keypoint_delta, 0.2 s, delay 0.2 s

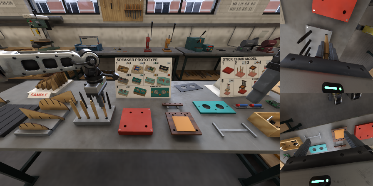R 313 124 163, 0 100 0, -100 0 0, 110. L -184 300 347, 0 100 0, -1 0 -100, 15. Base. Head 0 35. Camera 1284, 0 57 82, 100 0 0

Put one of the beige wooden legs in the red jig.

R500500500 L549481486501500514500500484 B500500500
